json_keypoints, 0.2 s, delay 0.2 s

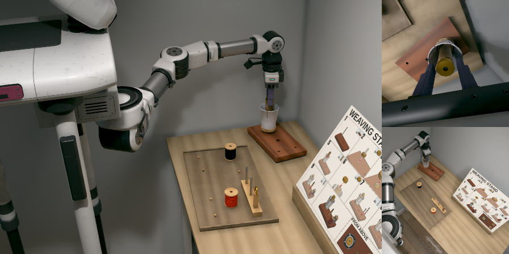R 801 353 1002, 0 0 -100, 28 96 0, 40. Base. Camera 208 -1185 1857, 16 85 -51, 98 -21 -4
{"arm": {"points": [801.4, 352.8, 1122.4, 793.0, 324.4, 1002.3, 809.7, 381.7, 1002.4]}, "base": [0.0, 0.0, 0.000]}

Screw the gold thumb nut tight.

{"arm": {"points": [801.0, 353.8, 1122.3, 818.2, 329.8, 1002.2, 783.6, 378.4, 1002.4]}}
